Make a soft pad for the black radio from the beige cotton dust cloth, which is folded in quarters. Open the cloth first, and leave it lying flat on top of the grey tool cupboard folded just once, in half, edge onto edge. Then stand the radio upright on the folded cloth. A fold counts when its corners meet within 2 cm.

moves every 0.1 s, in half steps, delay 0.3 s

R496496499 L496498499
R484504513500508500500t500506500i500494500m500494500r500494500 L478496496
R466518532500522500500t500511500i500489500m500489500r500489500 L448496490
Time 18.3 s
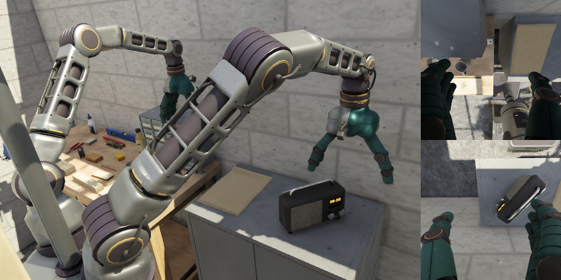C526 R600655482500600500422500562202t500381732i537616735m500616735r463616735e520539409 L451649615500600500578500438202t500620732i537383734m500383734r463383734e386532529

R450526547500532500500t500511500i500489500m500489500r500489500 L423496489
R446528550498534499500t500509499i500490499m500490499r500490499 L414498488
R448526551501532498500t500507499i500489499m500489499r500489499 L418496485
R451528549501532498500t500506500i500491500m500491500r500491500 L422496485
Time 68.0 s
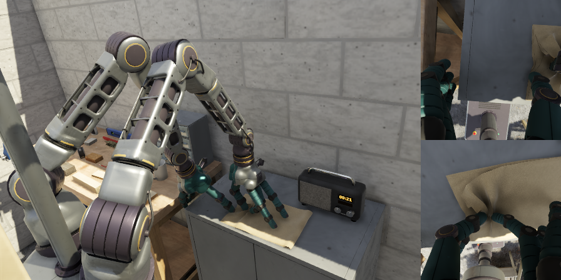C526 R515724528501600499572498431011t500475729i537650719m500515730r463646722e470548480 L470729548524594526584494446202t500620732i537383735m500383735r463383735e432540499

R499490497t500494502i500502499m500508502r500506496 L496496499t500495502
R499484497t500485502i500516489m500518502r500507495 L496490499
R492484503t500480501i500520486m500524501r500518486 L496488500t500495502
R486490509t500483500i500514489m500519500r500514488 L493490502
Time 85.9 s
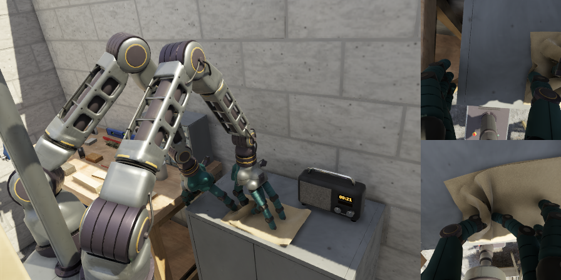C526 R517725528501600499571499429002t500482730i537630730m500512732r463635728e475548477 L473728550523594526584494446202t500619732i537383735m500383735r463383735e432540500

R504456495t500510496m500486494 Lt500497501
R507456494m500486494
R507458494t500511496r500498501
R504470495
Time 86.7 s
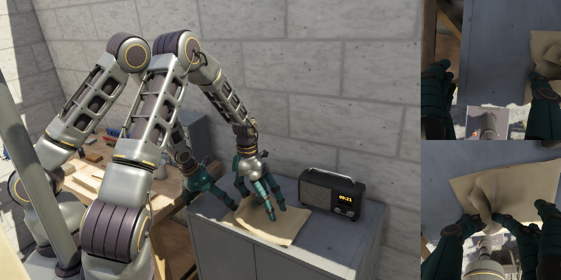C526 R520713526501600499571499429001t500482731i537624732m500512732r463625732e473540472 L473728550523594526584494446202t500619732i537383735m500383735r463383735e432540500

hold
hold
hold
hold
hold
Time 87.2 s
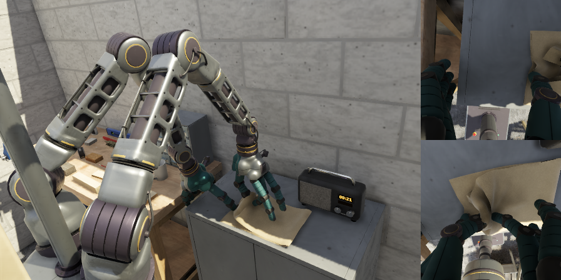C526 R520713526501600499571498429001t500482731i537624732m500512733r463624732e473540472 L473728550523594526584494446202t500619732i537383735m500383735r463383735e432540500

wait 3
R495456502 L492478499502498505500t500497501
R494418504502498501500 L489456500502498507500
R506394496504498501500 L485436501t500498500
R521402478502500505500 L478432500502500505500t500501499
R541412467504502506500 L469428507t500503499
R552422460504500506500 L464422514
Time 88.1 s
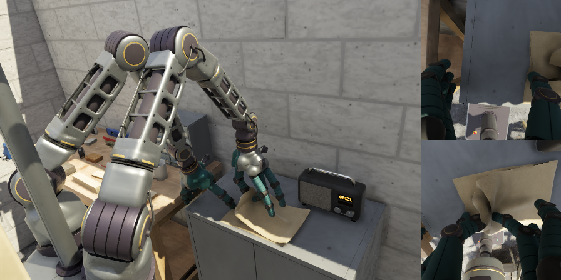C526 R519702527501600500571500430001t500482731i537624732m500512733r463624732e470533465 L472723551521594527585496447202t500617733i537383735m500383735r463383735e429535496

R559428454504500506500 L457420518
R562432451504500506500 L454418519
R566440446502502505500 L451422522
R569448445502502505500 L451424526
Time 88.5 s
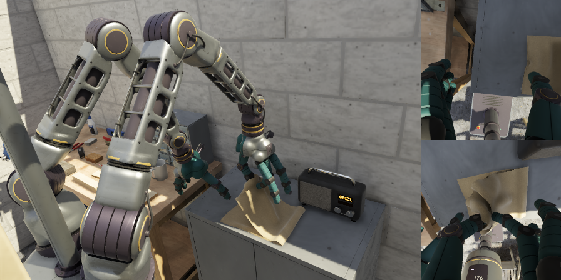C526 R527686520498600503571504430001t500482731i537624732m500512733r463624732e476524451 L465708553520594528585498447202t500620732i537383735m500383735r463383735e416523492

R571456444504502506500 L449430536
R574462443504500506500 L447436544e424472513
R577470440504500506500 L444444551e426480520
R577478440 L442446555e429484522
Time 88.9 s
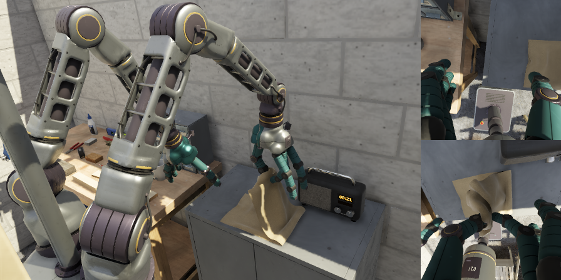C526 R541674510494600506570509429001t500482731i537624732m500512733r463624732e483521440 L456692557520594527584498446202t500620732i537383735m500383735r463383735e399513490

R578486438503502503500 L443448557e431488523
R577492440505502504500 L445448558e432490521
R577500435505502504500 L443450557e438494517
R576508437506500502500 L444450556e441496514
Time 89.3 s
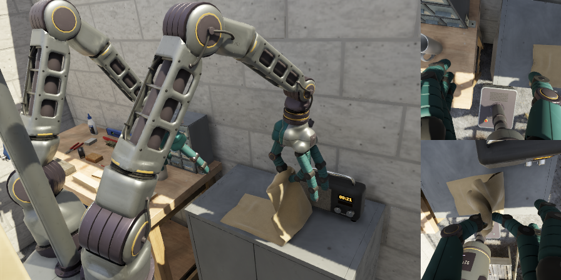C526 R560669497490599510570514430001t500482731i537624732m500512732r463624732e492523432 L443680569520594527584498446202t500620732i537383735m500383735r463383735e381509494

R575514439506500502500 L446448556e444496512
R575522439506502502500 L444450556e448498512
R574530441504502501500 L444448556e451500509
R572536442504502501500 L445450554
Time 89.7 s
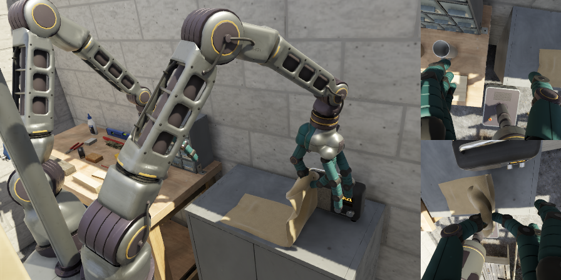C526 R574670486487598513569519430001t500482731i537624732m500512732r463624732e503528427 L434671580520594527584498446202t500620732i537383735m500383735r463383735e366507497

R569542445506502502500 L444450556
R566548446506502502500 L447454553
R563556449506502502500 L466468532
R557562452506502502500
